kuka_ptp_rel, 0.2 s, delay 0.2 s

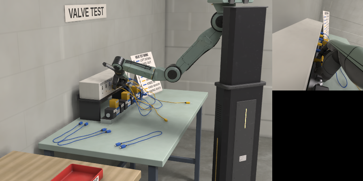R joints -55 35 70 -43 -94 104, 592 455 168, 30 21 -93, 64 -77 4, 0, tips 19 43 128, 25 70 132, 8 55 76, -13 52 67. Torso joints 733. Base. Camera -1644 1249 748, 89 -38 -24, -39 -92 -1

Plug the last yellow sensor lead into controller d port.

PTP_REL {A1 0.36, A2 0.02, A3 0.20, A4 0.09, A5 0.25, A6 -0.41}
GRIP(0.0)
